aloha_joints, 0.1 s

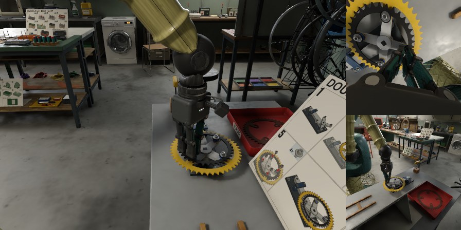R joints 164 3 -37 126 12 -40 -125, 484 -506 967, 0 1 -100, -98 18 0, 8. Torso joints 507. Base. Camera 75 -714 1312, 74 46 -48, 53 -85 0
[2.859, 0.059, -0.647, 2.194, 0.202, -0.697, -2.183, 0.08, 0.507, 0.000, 0.000, 0.000]

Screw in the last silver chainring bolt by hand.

[2.772, -0.036, -0.717, 2.181, 0.400, -0.734, -1.860, 0.05, 0.507, 0.000, 0.000, 0.000]
